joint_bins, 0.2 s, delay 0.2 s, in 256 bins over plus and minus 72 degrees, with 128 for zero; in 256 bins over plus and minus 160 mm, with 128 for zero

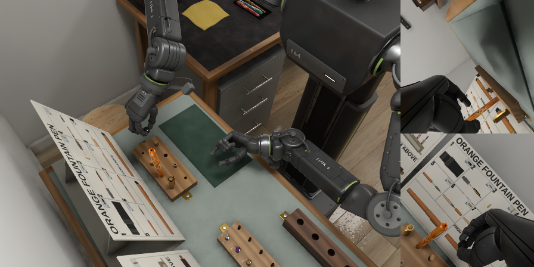R joints 118 41 -125 109 69 -52 72, 558 -153 191, -2 -1 -100, 100 9 -2, 8, tips 12 29 103, 20 50 105, 4 51 104, -8 35 48, -18 35 43. L joints 50 37 -103 124 -48 -53 12, 427 -23 82, 99 -8 -14, 8 100 0, 14, tips 12 -20 104, 13 -58 105, 6 -36 62, -8 -34 55, -17 -33 50. Torso joints 746. Base. Camera 791 344 917, -37 -45 -81, -78 63 0

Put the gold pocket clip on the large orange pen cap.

114 128 145 109 161 118 64 0 128 128 128 128 128 128 128 128 128 128 128 128 128 128 128 130 124 131 118 130 134 131 46 128 128 128 128 128 128 128 128 128 128 128 128 128 128 128 128 128 128 128
